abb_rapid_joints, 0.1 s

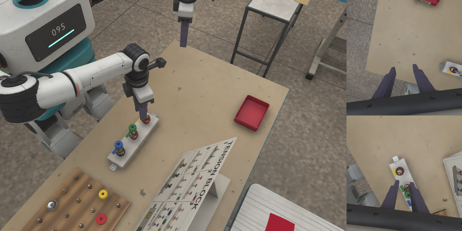R joints 108 5 -105 90 -72 77 18, 412 39 124, 0 0 -100, 89 -46 0, 30. L joints 122 73 -103 115 106 -102 71, 374 352 219, 0 0 -100, 49 -87 0, 50. Torso joints 380. Base. Camera 801 -361 915, -30 48 -83, 82 58 3
T_ROB_R: MoveAbsJ [107.6,4.7,-105.4,90.1,-71.9,77.0,18.3], vmax, fine, tool0;
T_ROB_R: g_MoveTo 30.5;
T_ROB_L: MoveAbsJ [122.0,73.2,-103.1,114.5,105.7,-102.2,71.0], vmax, fine, tool0;
T_ROB_L: g_MoveTo 50.0;
Set_torso [379.9];
Set_base [0.0,0.0,0.0];

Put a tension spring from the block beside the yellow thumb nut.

T_ROB_R: MoveAbsJ [107.0,0.8,-105.9,87.6,-71.8,75.8,26.3], vmax, fine, tool0;
T_ROB_R: g_MoveTo 33.5;
T_ROB_L: MoveAbsJ [122.0,73.3,-103.2,114.5,105.7,-102.1,70.9], vmax, fine, tool0;
Set_base [-0.3,0.0,0.0];
